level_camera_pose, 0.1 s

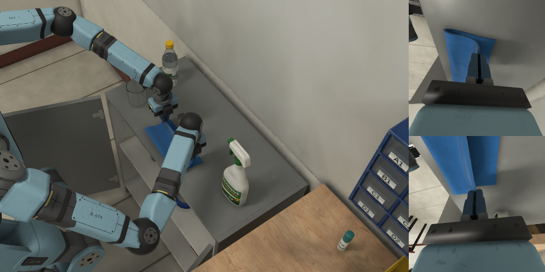R -4 1304 906, 0 100 0, 85 0 52, 3. L -107 1304 1077, 0 100 0, 85 0 52, 3. Camera 2178, 3 80 60, 100 -4 0
R499826477500600500585500552003 L473826519500600500585500552003

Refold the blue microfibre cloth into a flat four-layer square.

R500827477500600500585500552000 L474827520500600500585500552005
